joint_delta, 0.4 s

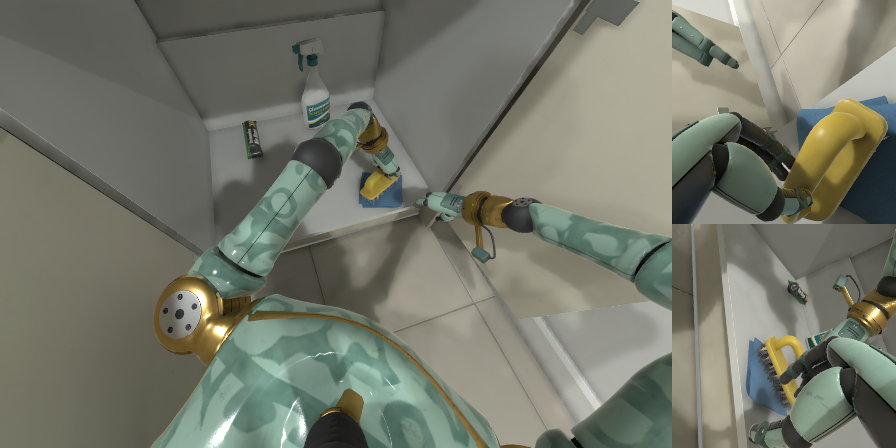R joints 121 21 34 91 17 -17 -109, 466 -34 112, 32 10 -94, 10 98 14, 30, tips 13 10 105, 13 69 106, 5 37 62. L joints 107 -9 -23 42 -117 61 41, 555 112 94, 48 11 -87, 20 95 23, 19, tips 12 -20 105, 17 -51 105, 3 -50 105. Torso joints 23. Camera 112 30 577, 42 22 -88, 47 -89 0

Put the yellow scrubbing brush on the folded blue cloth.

R499499500498500499500501t500500500i500500500m500501500 L492500501501503493494485t499493499i500504499m500504498
